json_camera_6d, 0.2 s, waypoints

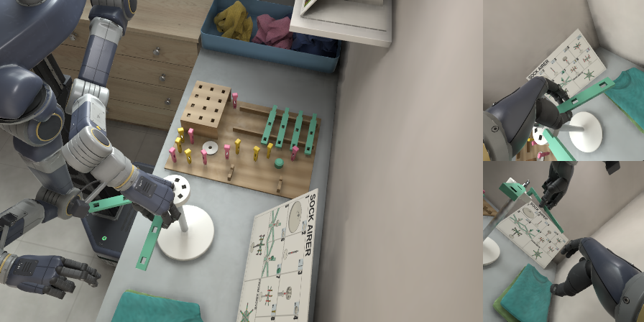R -357 268 816, 54 57 62, 84 -28 -46, 70, tips 15 4 125, 24 89 126, 6 89 125, -10 40 66, -21 39 60. L -186 131 833, -1 54 84, -95 -26 15, 16, tips 17 -30 124, 24 -61 125, 6 -61 125, -10 -43 56, -22 -42 51. Base. Camera 1893, 3 -51 -86
{"right": {"position": [-0.357, 0.268, 0.816], "rotation": [0.088, -0.773, 0.628, 0.839, -0.283, -0.465], "gripper": 0.070, "thumb": [0.015, 0.004, 0.125], "index": [0.024, 0.089, 0.126], "middle": [0.006, 0.089, 0.125], "ring": [-0.010, 0.040, 0.066], "little": [-0.021, 0.039, 0.060]}, "left": {"position": [-0.186, 0.131, 0.833], "rotation": [-0.298, 0.801, -0.519, -0.955, -0.258, 0.150], "gripper": 0.016, "thumb": [0.017, -0.030, 0.124], "index": [0.024, -0.061, 0.125], "middle": [0.006, -0.061, 0.125], "ring": [-0.010, -0.043, 0.056], "little": [-0.022, -0.042, 0.051]}, "base": [0.000, 0.000, 0.000]}

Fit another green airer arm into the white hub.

{"right": {"position": [-0.357, 0.268, 0.816], "rotation": [0.088, -0.773, 0.629, 0.839, -0.283, -0.464], "gripper": 0.071, "thumb": [0.015, 0.004, 0.125], "index": [0.024, 0.089, 0.126], "middle": [0.006, 0.089, 0.125], "ring": [-0.010, 0.041, 0.066], "little": [-0.021, 0.039, 0.060]}, "left": {"position": [-0.186, 0.129, 0.833], "rotation": [-0.296, 0.783, -0.548, -0.955, -0.257, 0.150], "gripper": 0.001, "thumb": [0.019, -0.060, 0.112], "index": [0.021, -0.044, 0.119], "middle": [0.005, -0.048, 0.120], "ring": [-0.010, -0.044, 0.056], "little": [-0.022, -0.042, 0.050]}, "base": [0.000, 0.000, 0.000]}
